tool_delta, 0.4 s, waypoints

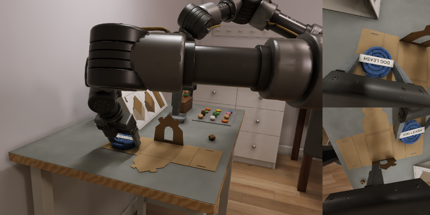R 56 223 814, -2 100 -5, -93 0 36, 0. L -107 323 801, 21 82 54, 93 0 -36, 87. Camera 346, 1 25 97, 100 -4 0

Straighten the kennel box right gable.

R497499528500494500500 L496500504500499500495
